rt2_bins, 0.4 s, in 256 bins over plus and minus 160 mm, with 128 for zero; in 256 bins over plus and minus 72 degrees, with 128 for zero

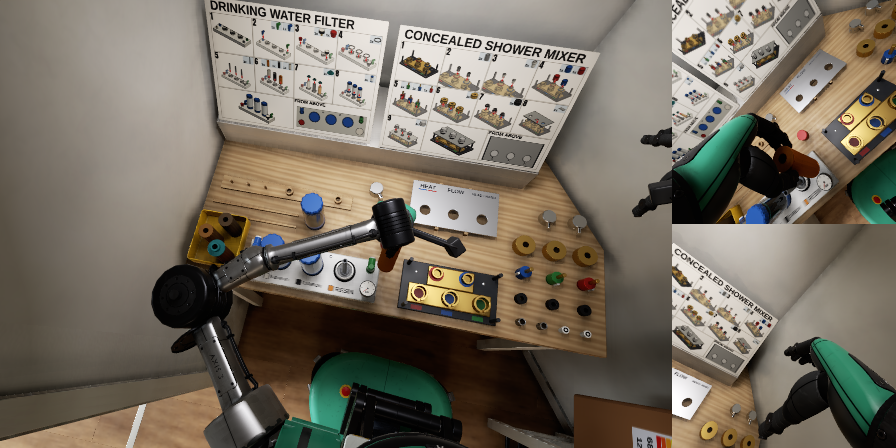R 585 -208 465, 21 0 -98, 98 0 21, 96, tips 15 -12 123, 21 106 124, 4 106 125, -13 107 122, -28 104 102. L 440 139 257, -30 3 -95, -94 12 31, 30, tips 15 -23 124, 24 -67 125, 6 -68 126, -10 -43 56, -22 -42 51. Base. Camera 204 191 1023, 30 9 -95, 25 -97 -1

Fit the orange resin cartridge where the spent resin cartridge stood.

0 128 128 128 128 128 128 0 128 128 128 128 128 128 128 128 128 128 128 128 128 128 128 132 186 128 128 134 143 216 128 128 128 128 128 128 128 128 128 128 128 128 128 128 128 128 128 128
